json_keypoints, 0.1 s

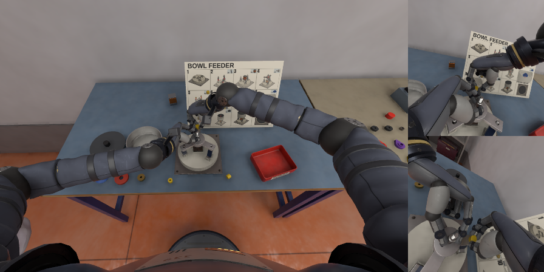R 563 26 125, 0 0 -100, 48 88 0, 8, tips 15 34 124, 24 58 125, 5 56 124, -10 41 56, -22 41 51. L 504 30 134, 23 -74 -63, -96 -28 -2, 9, tips 16 -31 124, 24 -54 125, 8 -55 124, -10 -42 56, -22 -42 51. Base. Head 0 55. Camera 119 0 679, 58 0 -82, 0 -100 0
{"right": {"points": [563.6, 26.1, 245.0, 556.6, 13.6, 125.0, 570.1, 38.3, 125.0], "thumb": [15.0, 33.9, 124.2], "index": [24.3, 57.8, 124.8], "middle": [5.4, 56.3, 124.2], "ring": [-10.2, 41.4, 56.4], "little": [-21.6, 40.8, 51.3]}, "left": {"points": [476.3, 118.8, 209.8, 490.4, 25.7, 134.1, 517.8, 33.7, 134.7], "thumb": [15.8, -31.2, 124.1], "index": [24.4, -54.1, 125.3], "middle": [7.8, -55.4, 123.8], "ring": [-10.0, -42.1, 56.3], "little": [-21.6, -41.6, 51.0]}, "base": [0.0, 0.0, 0.000], "head": [-0.001, 0.959]}

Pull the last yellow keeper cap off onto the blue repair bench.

{"right": {"points": [566.1, 26.8, 249.4, 561.1, 18.3, 129.4, 570.7, 35.8, 129.4], "thumb": [17.2, 56.9, 115.4], "index": [21.9, 47.1, 120.3], "middle": [5.3, 47.7, 120.0], "ring": [-10.1, 43.4, 55.6], "little": [-21.2, 40.8, 51.0]}, "left": {"points": [476.8, 118.4, 196.7, 493.5, 27.3, 119.8, 512.7, 33.0, 119.8], "thumb": [17.8, -54.4, 115.4], "index": [21.3, -42.9, 120.5], "middle": [5.8, -45.3, 120.0], "ring": [-10.5, -41.6, 56.8], "little": [-21.0, -40.8, 51.6]}}
